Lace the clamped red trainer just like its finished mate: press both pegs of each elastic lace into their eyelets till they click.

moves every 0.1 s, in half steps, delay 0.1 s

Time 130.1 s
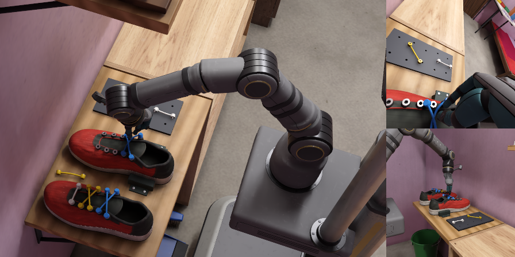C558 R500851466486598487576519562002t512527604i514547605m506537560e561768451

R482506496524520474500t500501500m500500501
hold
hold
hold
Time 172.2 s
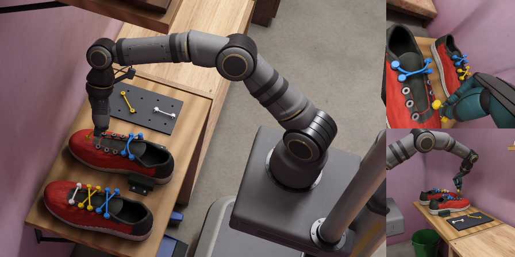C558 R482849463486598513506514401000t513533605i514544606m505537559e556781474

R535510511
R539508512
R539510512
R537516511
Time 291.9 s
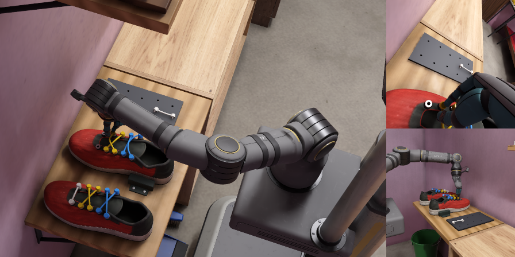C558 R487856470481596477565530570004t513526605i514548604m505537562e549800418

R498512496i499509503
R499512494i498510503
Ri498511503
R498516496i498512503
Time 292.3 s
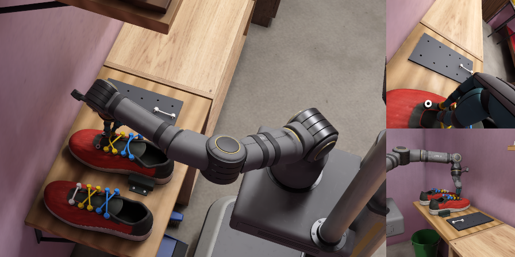C558 R487856470481596477565529570004t513526605i514548604m505537562e549800418

R498518496i498513502
Ri498514502
Ri498516502
R498518496i497517503
Ri497518503
Ri497519503
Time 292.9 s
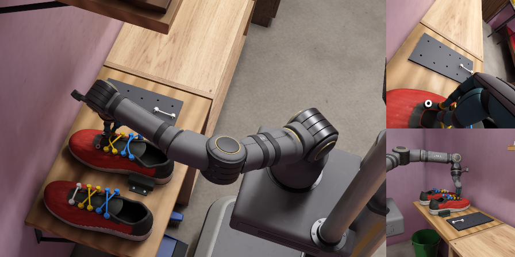C558 R487856470481596477565529570004t513526605i514548604m505537562e549800418

Ri497520503
R498512498i497521503
R498506500i497521503
R500494500i497518502
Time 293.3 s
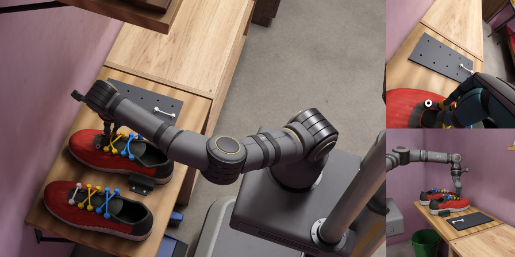C558 R486856470481596477565529570007t513526605i513553605m505537562e549800418

R508488501
R520482500
R531480495i501492499
R529484493i502485499
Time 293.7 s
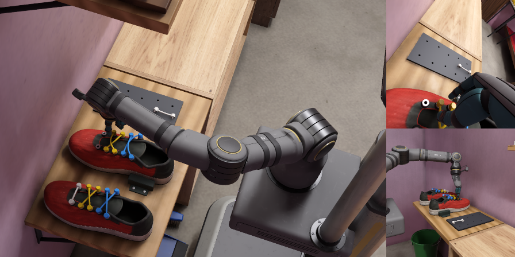C558 R487855470481595477565530570015t513526605i511569607m505537562e550798418

R519492494i502485498
R508496499
hold
Ri500499500
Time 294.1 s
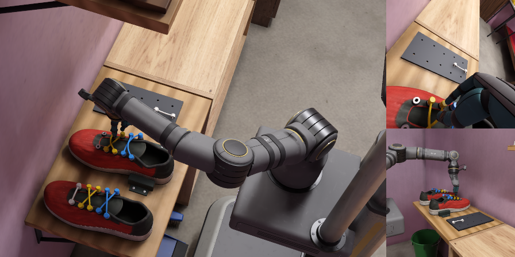C558 R491853468481595477565530570007t513526605i513554605m505536562e553796414

hold
R502500502500496500500
R505502509502476498500
R511502515502452498500
R518504522504424496500e524484474
R522504524506408497500e533476469
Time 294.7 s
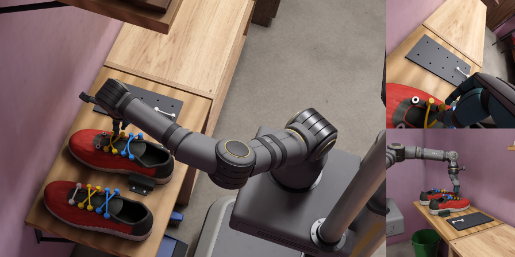C558 R492853469485596475557529577006t513526605i513553605m505536562e554795413

R524506526508398499500e539466471
R525506528510394499500e542454480
R525506528510394501500e543440494
R527504529510394501500e543426512
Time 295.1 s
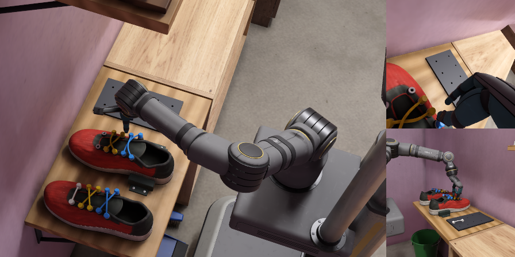C558 R495854473502597475500525597006t513526605i513553605m505536562e559790409

R526504526510394503500e543410534
R528504527508392505500e542398562
R528506525508392505500e543388596
R530508527505394507500e546390631
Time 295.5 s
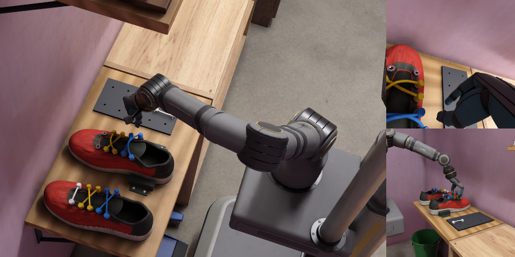C558 R500855476513598485442520579006t513526605i513553605m505536562e566776413

R528508527505394507500e548404653
R528504527505394509500e546430651
R528500525503392510500e534458628
R528500525503392512500e515482596
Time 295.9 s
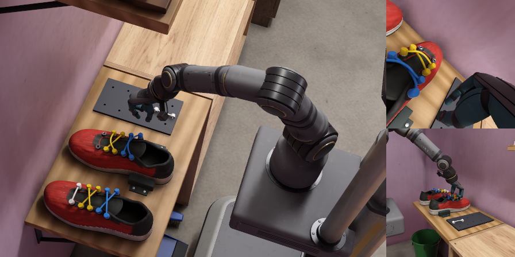C558 R505857479515599497407515532006t513526605i513553605m505536562e574760436

R528502527501392512500
R529506529499392510500
R531512531497392510500
R535516531495392508500
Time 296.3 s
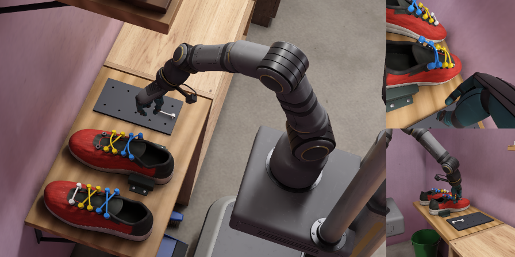C558 R511857483508600505405509471006t513526605i513553605m505536562e575758450

R539524534493392507500
R541532536491394505500
R542544540492402503500e439564557
R542552540492412503500e443566553
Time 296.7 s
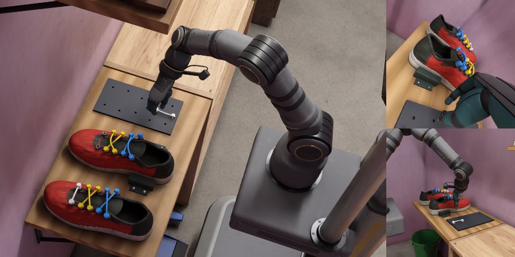C558 R518861489501600504439504421006t513526605i513553605m505536562e567764460

R539552536494430501500
R532544527496448502500
R519526516498470500500
R509512509
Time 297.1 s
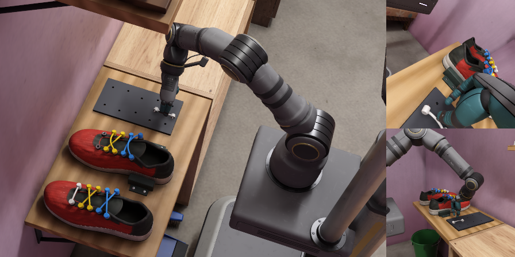C558 R525869495498600501475500403006t513526605i513553605m505536562e558774468

hold
hold
hold
R500514500500496500500
R502526502502494500500
